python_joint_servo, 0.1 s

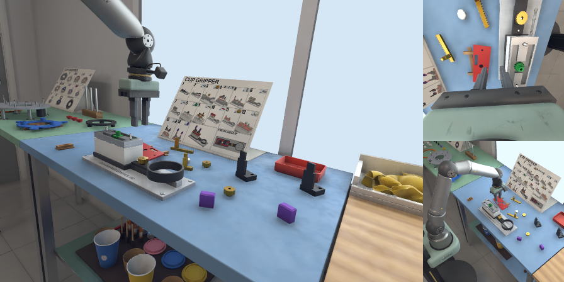R joints -5 22 -9 102 4 56 81, 535 -12 116, -1 0 -100, -100 -8 1, 28. Torso joints 475. Base. Camera 116 -573 246, 79 56 -25, 59 -80 8
arm.servo_j([-0.095, 0.391, -0.149, 1.787, 0.069, 0.975, 1.410])
arm.gripper.move(0.028)
torso.move(0.475)
base.move(0.000, 0.000, 0.000)

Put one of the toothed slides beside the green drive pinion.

arm.servo_j([-0.077, 0.514, -0.137, 1.628, 0.076, 1.008, 1.359])
